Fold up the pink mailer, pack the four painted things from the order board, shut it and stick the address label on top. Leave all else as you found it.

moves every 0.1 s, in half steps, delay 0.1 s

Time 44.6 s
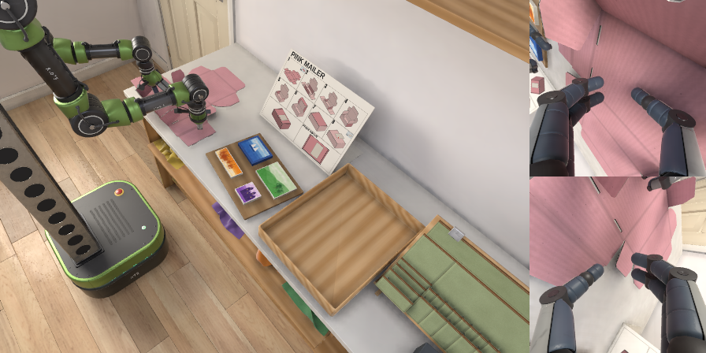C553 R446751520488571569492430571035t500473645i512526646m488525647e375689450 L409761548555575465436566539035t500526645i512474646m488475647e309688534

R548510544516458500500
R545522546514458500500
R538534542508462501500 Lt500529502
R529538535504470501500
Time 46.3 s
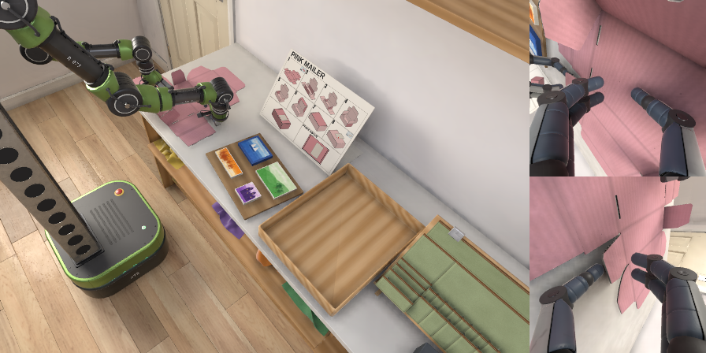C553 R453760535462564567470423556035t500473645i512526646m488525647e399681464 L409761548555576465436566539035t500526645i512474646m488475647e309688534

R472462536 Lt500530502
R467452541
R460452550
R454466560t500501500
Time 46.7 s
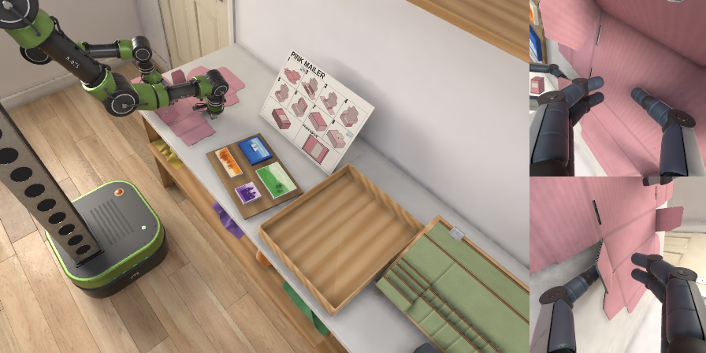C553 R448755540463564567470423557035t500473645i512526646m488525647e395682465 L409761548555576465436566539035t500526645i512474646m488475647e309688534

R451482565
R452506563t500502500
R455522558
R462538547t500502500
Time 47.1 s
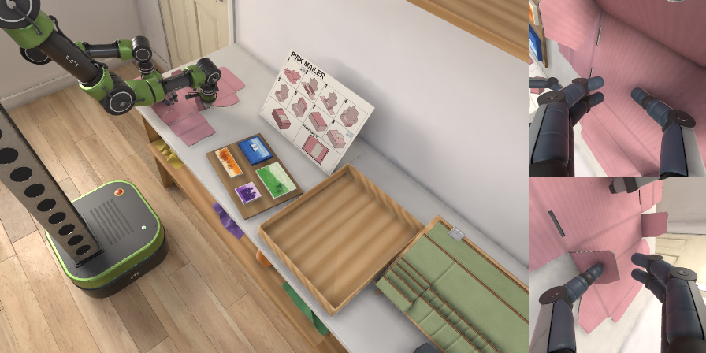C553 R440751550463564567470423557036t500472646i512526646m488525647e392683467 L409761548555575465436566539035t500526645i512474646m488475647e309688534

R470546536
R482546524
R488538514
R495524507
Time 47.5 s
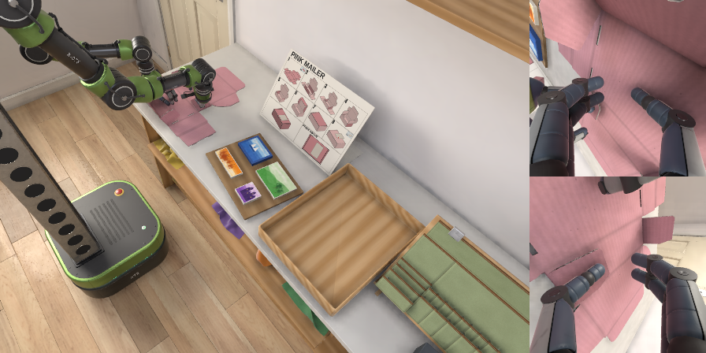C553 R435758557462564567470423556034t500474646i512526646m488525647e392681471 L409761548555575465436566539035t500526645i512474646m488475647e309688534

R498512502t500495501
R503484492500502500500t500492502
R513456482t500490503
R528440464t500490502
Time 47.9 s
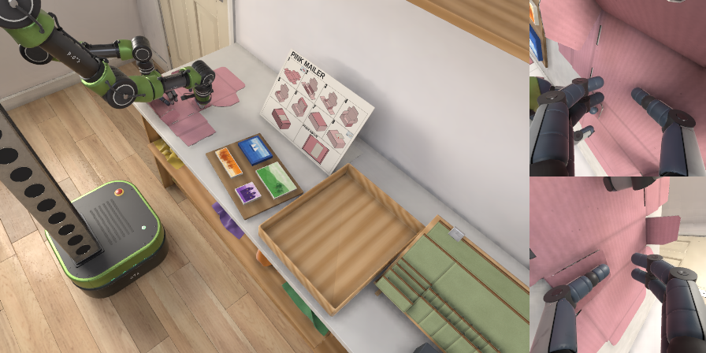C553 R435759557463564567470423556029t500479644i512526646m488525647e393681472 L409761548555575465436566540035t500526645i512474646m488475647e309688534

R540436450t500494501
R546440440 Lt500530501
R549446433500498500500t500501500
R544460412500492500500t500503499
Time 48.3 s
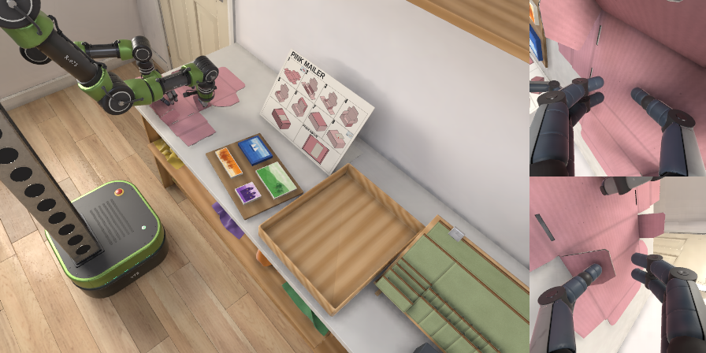C553 R440749550463564567470423557038t500470646i512526646m488525647e391683467 L409761548555575465436566539034t500526645i512474646m488475647e309689534

R537476390500486500500t500504499 Lt500530501
R526492374500482500500
R519504367500480502500
R511518366500482500500
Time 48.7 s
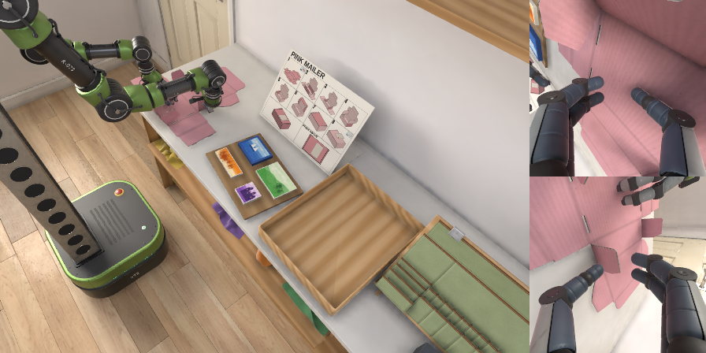C553 R447744533459564565466423555035t500473645i512526646m488525647e391685460 L409761548555575465436566539034t500526645i512474646m488475647e309688534

R505528367500486500500
R500536381500488500500
R500538397
R499544429498494500500
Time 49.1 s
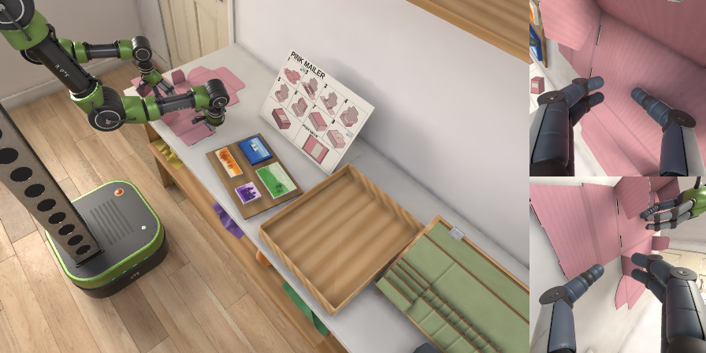C553 R448748511454564562462423551035t500473645i512526646m488525647e388686453 L409761548555575465436566539035t500526645i512474646m488475647e309688534

R498546459498496500500
R499534484
Lt500530502
hold
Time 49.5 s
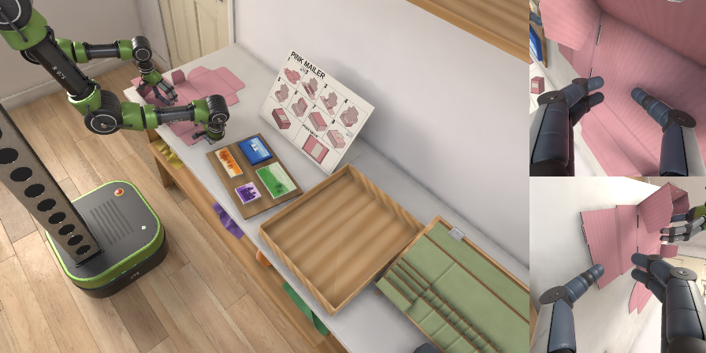C553 R448755502452564560461423550035t500473645i512526646m488525647e387687451 L409761548555575465436566540035t500526645i512474646m488475647e309688534

R500502502
hold
Lt500529502
R499508504
R497524506
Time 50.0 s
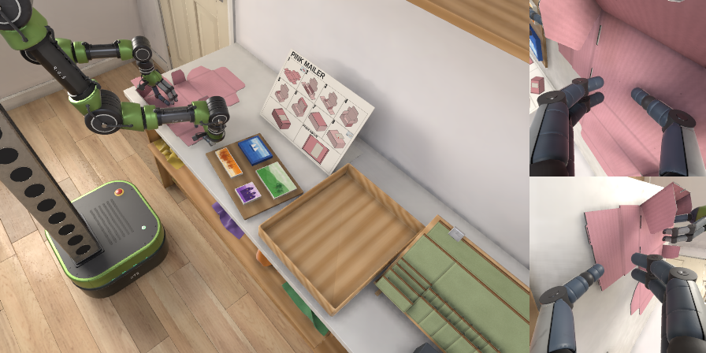C553 R448756501452564560460423550035t500473645i512526646m488525647e388687451 L409761548555576465436566539035t500526645i512474646m488475647e309688534

R497530508
R497528508
R496518510
R494508511
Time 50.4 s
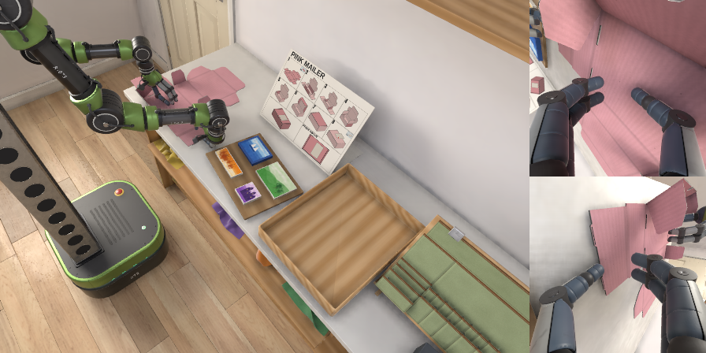C553 R448760502452564560461423550035t500473645i512526646m488525647e388686451 L409761548555576465436566539035t500526645i512474646m488475647e309688534

R492502513
R490500513
R490490513
R488476512
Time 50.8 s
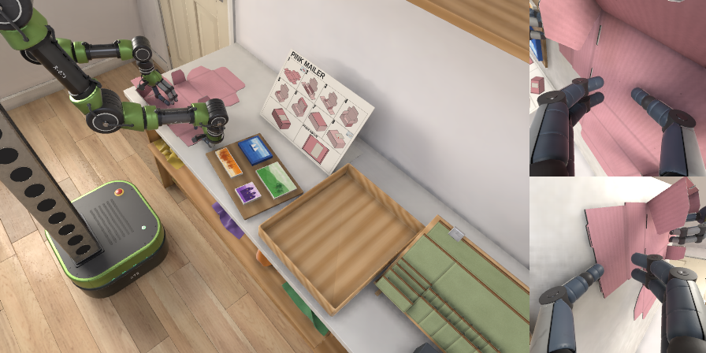C553 R447760504452564560460423550036t500472645i512526646m488525647e388686452 L409761548555576465436566540035t500526645i512474646m488475647e309688534

R488462514t500502500
R483452518t500504500
R478446527t500506500
R470446536502500502500t500508499
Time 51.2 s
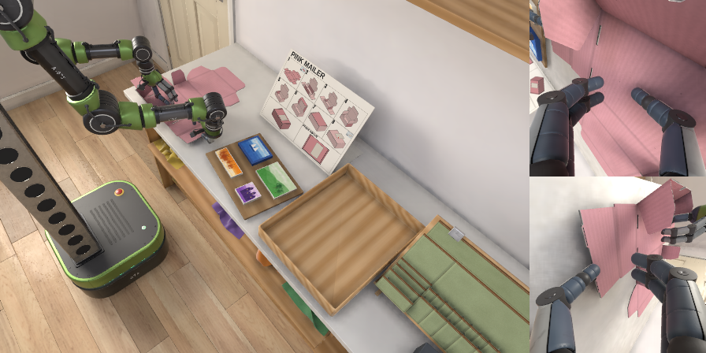C553 R446754505453565559460424551041t500467646i512526646m488525647e386687451 L409761548555576465435565540035t500526645i512474646m488475647e309688534

R465454543t500510499
R462466547t500511499 Lt500528502
R473486532
R495508505
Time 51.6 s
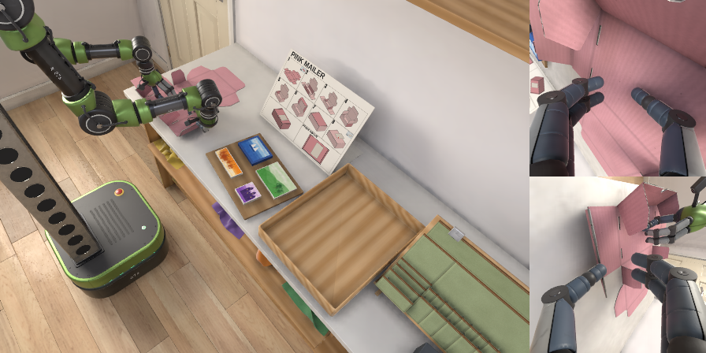C553 R441746511453565559460424551030t500478644i512526646m488525647e382688451 L409761548555576465436565540035t500526645i512474646m488475647e309688534

R518528478t500499501
R535538459t500496501
R538546453t500495500
R535550457
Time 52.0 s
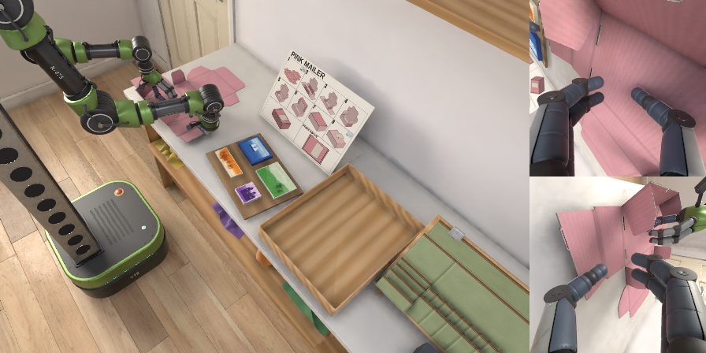C553 R443749509452564560461423550030t500478645i512526646m488525647e383688451 L409761548555575465436566539035t500526645i512474646m488475647e309689534

R525544468
R515528482t500499500
hold
hold
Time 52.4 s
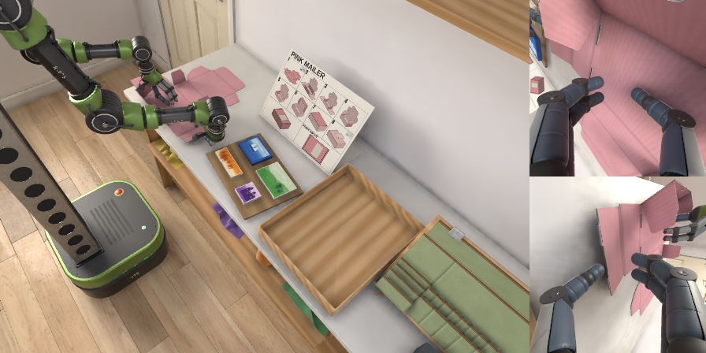C553 R448757502452564560461423550034t500474645i512526646m488525647e388686451 L409761548555576465436565540035t500526645i512474646m488475647e309688534

hold
L494520499
R498502502
R493508507
R488512514500502500500
R480514523
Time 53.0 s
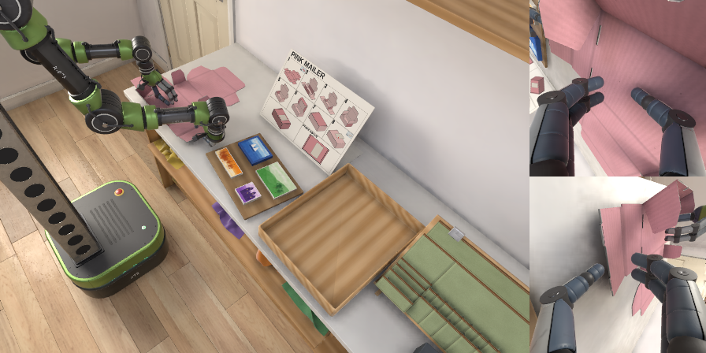C553 R448757502452564560461423550034t500474645i512526646m488525647e388687451 L409761548555576465436565540035t500526645i512474646m488475647e309688534

R477514529
R472508536
R469498540
R474478536
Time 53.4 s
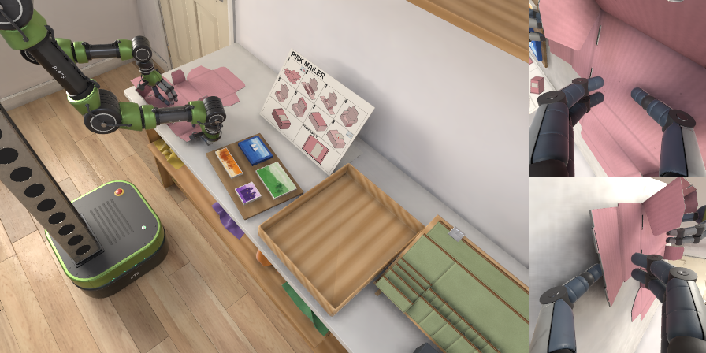C553 R444760506452564560461423551034t500474645i512526646m488525647e386687452 L409761548555576465436565540035t500526645i512474646m488475647e309688534

R477458531
R480438527
R477426529
R474422534
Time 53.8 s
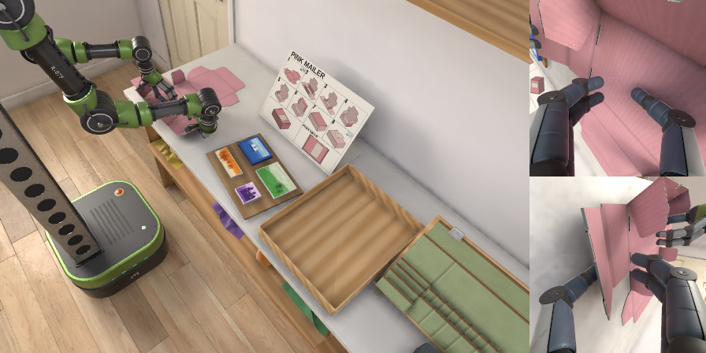C553 R440754512453564560461423551035t500473645i512526646m488525647e382688452 L409761548555576465436565540035t500526645i512474646m488475647e309688534

R467424541
R462432551
R457442558t500502500
R453454566
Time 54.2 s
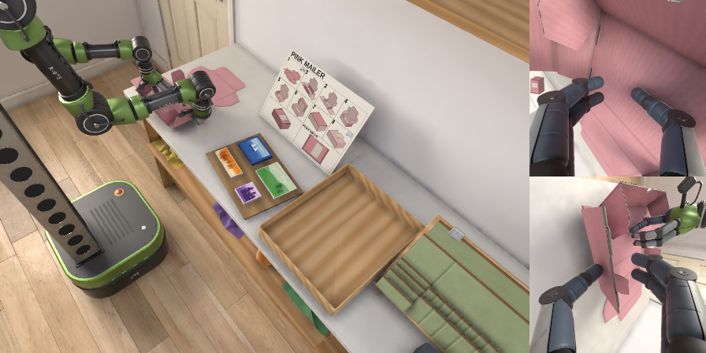C553 R435741518453564560461424551036t500472646i512526646m488525647e379688451 L409761548555576465436565540035t500526645i512474646m488475647e309688534

R450464571
R448472571t500503500
R451478565
R457492554
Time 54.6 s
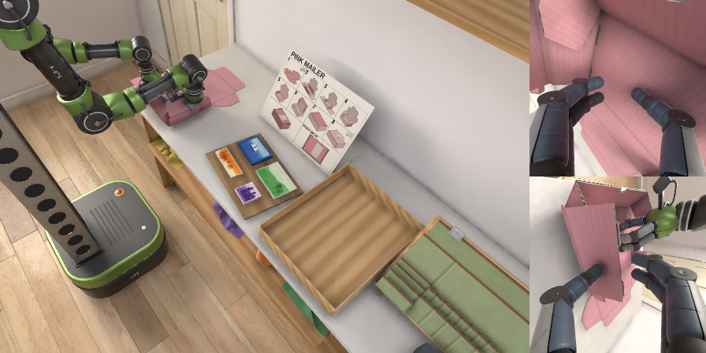C553 R427735529453564560461424551035t500473646i512526646m488525647e377688453 L409761548555576465436565540035t500526645i512474646m488475647e309688534

R467508543
R475518530
R482520522
R490516513t500499500
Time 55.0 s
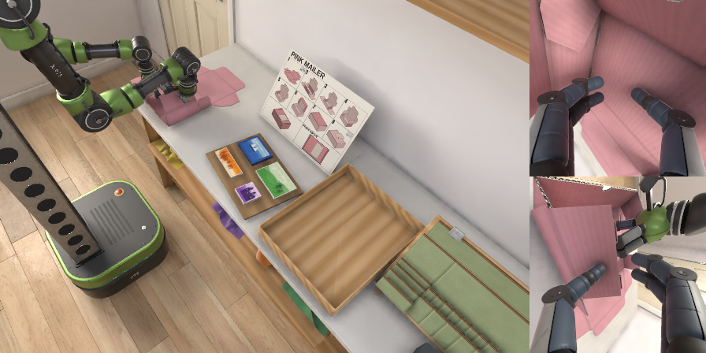C553 R421734537453564560461423551032t500476646i512526646m488525647e376688454 L409761548555576465436566540035t500526645i512474646m488475647e309688534

R495508503t500498500
R513492484t500497500
R530482462t500496500
R550482439t500496500
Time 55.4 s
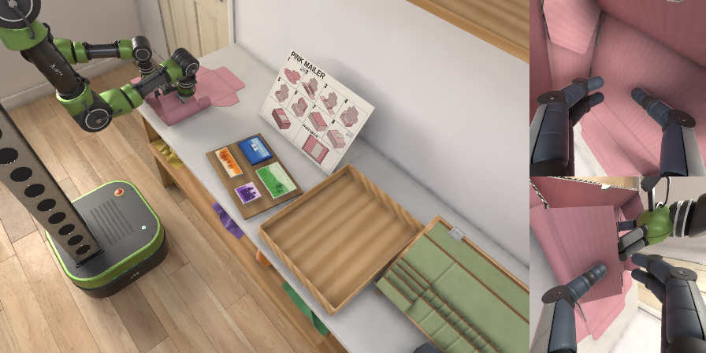C553 R420736537452564560461423551032t500476645i512526646m488525647e376688454 L409761548555576465436566540035t500526645i512474646m488475647e309688534

R563492421
R571508408
R576520405
R578532405t500501500
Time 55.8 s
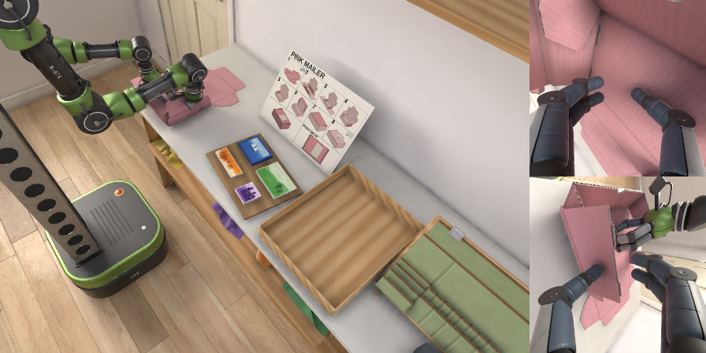C553 R430734526452564561461423551036t500472645i512526646m488525647e377688452 L409761548555575465436566540035t500526645i512474646m488475647e309689534

R573538410
R550530437498500500500
R526518466
hold
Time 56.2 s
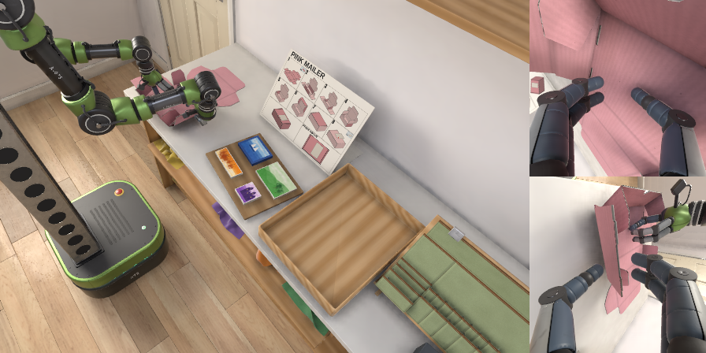C553 R442739511452563561461423550035t500473645i512526646m488525647e382688451 L409761548555576465436565540035t500526645i512474646m488475647e309688534

hold
hold
R532496531491500493500
R561494562484500487500
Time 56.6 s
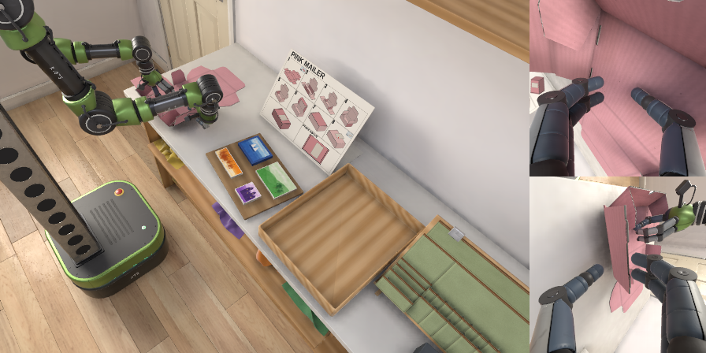C553 R443740509452564560461423551035t500473645i512526646m488525647e382688451 L409761548555576465436566540035t500526645i512474646m488475647e309688534

R575490589475498480500
R564492597468500475500
R541494598464500472500
R520496590464500470500
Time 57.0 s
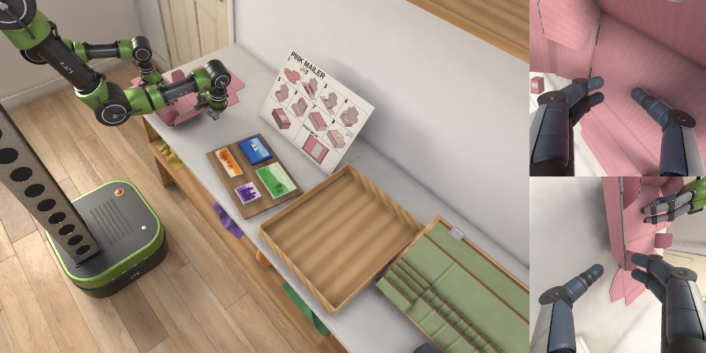C553 R453740520458575551454434559035t500473645i512526646m488525647e392684459 L409761548555576465436565540035t500526645i512474646m488475647e309688534

R499500581466500468500
R485506572467502466500
R467510566467502466500
R458514558469502467500
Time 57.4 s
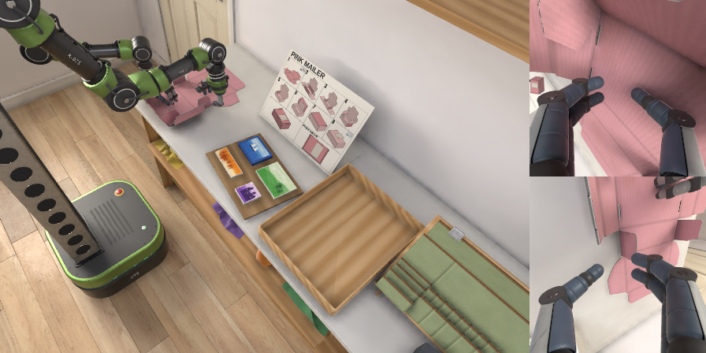C553 R455740534473590535445456571035t500473645i512526646m488525647e395681470 L409761548555576465436565540035t500526645i512474646m488475647e309688534

R451520553469502465500
R450530549471502467500
R462546539480500475500
R475560529488500486500
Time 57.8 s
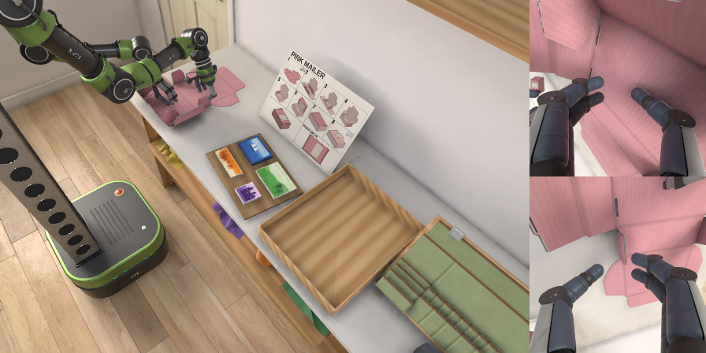C553 R448743543492598518440481577035t500473645i512526646m488525647e390680477 L409761548555576465436566540035t500526645i512474646m488475647e309688534

R489562517495500493500
R496554510
R499534504
hold
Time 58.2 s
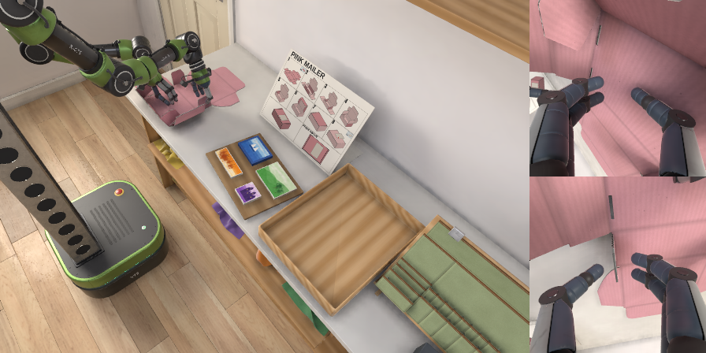C553 R445753546498599512438489578035t500473645i512526646m488525647e389678482 L409761548555575465436566539035t500526645i512474646m488475647e309688534

R498506500
hold
hold
hold
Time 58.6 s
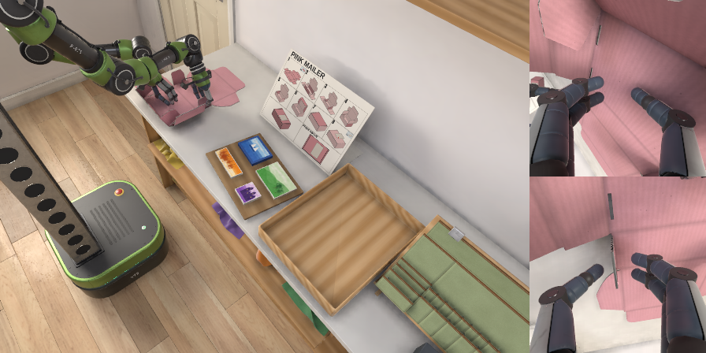C553 R445755547498599512438489578035t500473645i512526646m488525647e389678482 L409761548555575465436566539035t500526645i512474646m488475647e309688534

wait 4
Rt500504500i500495500m500494500
hold
Rt500504500m500494500
Rt500504500i500495500m500494499
Rt500504500i500495500m500494499
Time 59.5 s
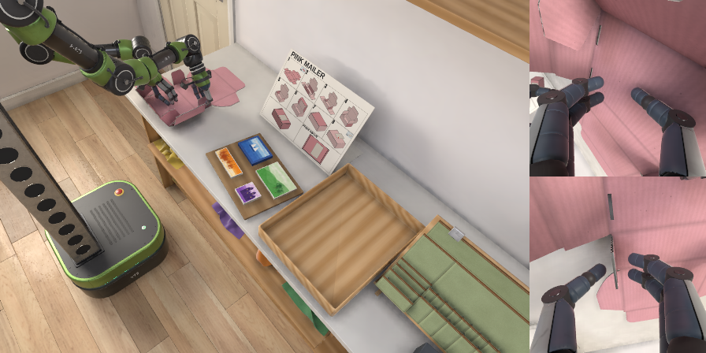C553 R445755547498599512438489578027t500476645i512521646m488520647e389678482 L409761548555575465436566539035t500526645i512474646m488475647e309688534

Rt500504500i500495500m500495500
Rt500504500i500495500m500496500
Rt500504500i500495500m500496500
Rt500504500i500495500m500495500
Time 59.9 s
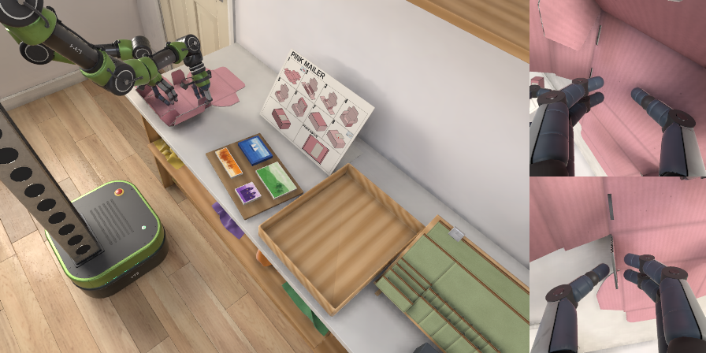C553 R445755547498599512438489578017t500481645i512516646m488514647e389678482 L409761548555575465436566539035t500526645i512474646m488475647e309688534

Rt500504500i500495500
Rt500504500i500495500m500496500
Rt500504500i500495500m500495500
Rt500504500i500495500m500495500
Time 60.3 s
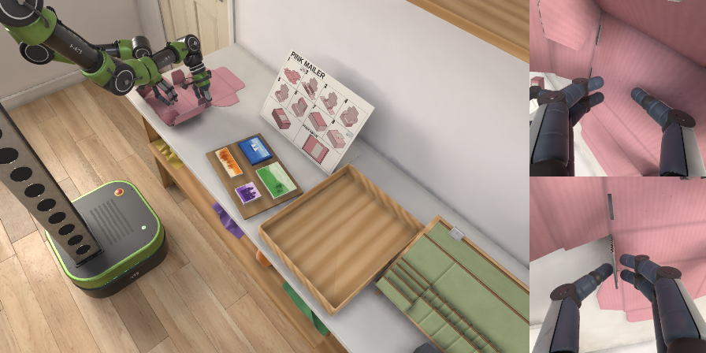C553 R445755547498599512438489578007t500486645i512510647m488510647e389678482 L409761548555575465436566539035t500526645i512474646m488475647e309688534

Rt500504500i500495500m500496500
Rt500502500
Rt500504498i500497498m500496498
Rt500510495i500493496m500492496
